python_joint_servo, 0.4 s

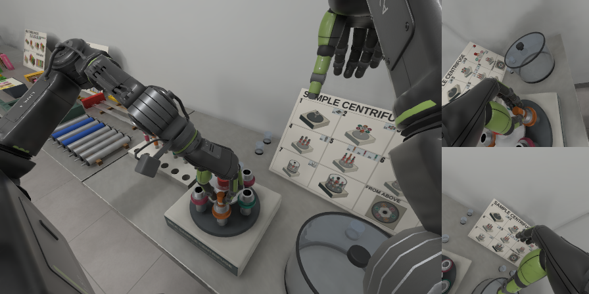R joints 131 34 -84 70 -89 99 -144, 520 -212 422, 0 0 -100, 100 0 0, 96, tips 15 -12 123, 21 106 124, 4 106 125, -13 107 122, -28 104 102. L joints 119 15 -94 111 88 -56 51, 371 -107 186, 2 -1 -100, -60 80 -2, 10, tips 15 -32 124, 24 -56 125, 6 -57 125, -10 -43 56, -22 -41 51. Torso joints 329. Base. Camera 164 -307 550, 57 54 -62, 67 -74 -3
right.servo_j([2.292, 0.594, -1.472, 1.220, -1.561, 1.724, -2.513])
right.gripper.move(0.096)
right.move_thumb(0.015, -0.012, 0.123)
right.move_index(0.021, 0.106, 0.124)
right.move_middle(0.004, 0.106, 0.125)
right.move_ring(-0.013, 0.107, 0.122)
right.move_little(-0.028, 0.104, 0.102)
left.servo_j([2.080, 0.261, -1.644, 1.935, 1.543, -0.984, 0.883])
left.gripper.move(0.010)
left.move_thumb(0.015, -0.032, 0.124)
left.move_index(0.024, -0.056, 0.125)
left.move_middle(0.006, -0.057, 0.125)
left.move_ring(-0.010, -0.043, 0.056)
left.move_little(-0.022, -0.041, 0.051)
torso.move(0.329)
base.move(0.000, 0.000, 0.000)

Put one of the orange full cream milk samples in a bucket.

left.servo_j([2.072, 0.260, -1.654, 1.945, 1.524, -0.977, 0.896])
left.gripper.move(0.000)
left.move_thumb(0.015, -0.043, 0.121)
left.move_index(0.023, -0.051, 0.123)
left.move_middle(0.006, -0.052, 0.123)
left.move_ring(-0.010, -0.042, 0.056)
left.move_little(-0.021, -0.041, 0.052)
